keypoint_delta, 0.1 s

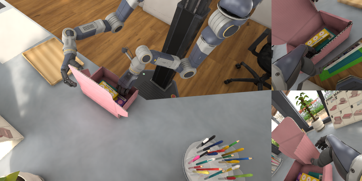R -190 662 436, 72 34 -61, -65 0 -76, 48, tips 15 16 124, 21 78 125, 4 78 125, -13 79 121, -27 81 109. L 26 782 487, 5 99 13, 68 -13 72, 45, tips 15 -17 125, 21 -76 125, 4 -77 125, -12 -77 121, -28 -79 109. Base. Camera 1554, 10 86 51, 99 -11 0

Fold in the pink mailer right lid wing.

R481501517502500503496500496t500499500i500500500m500500500r500499500 L500508498509497510500502500t500500500i500500500m500487503r500500500l500500500 B500500500
